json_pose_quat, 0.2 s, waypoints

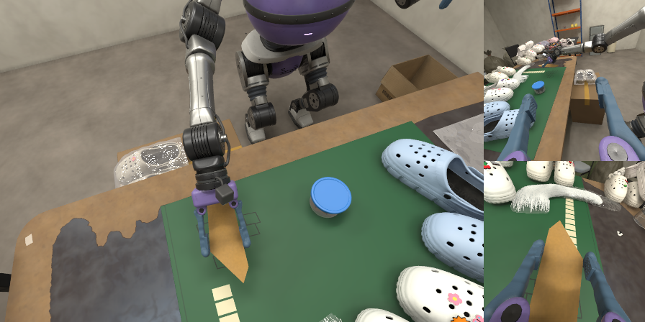R 756 -533 105, 82 -12 -57, -14 -99 0, 67. L 417 93 314, 20 -96 -19, -97 -22 11, 100. Camera 872 -514 601, -50 13 -86, 34 94 -5
{"right": {"position": [0.756, -0.533, 0.105], "rotation": [0.032, 0.883, -0.063, 0.465], "gripper": 0.067}, "left": {"position": [0.417, 0.093, 0.314], "rotation": [0.428, 0.625, -0.452, 0.470], "gripper": 0.100}}

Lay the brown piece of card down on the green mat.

{"right": {"position": [0.757, -0.533, 0.097], "gripper": 0.064}, "left": {"position": [0.416, 0.093, 0.305]}}
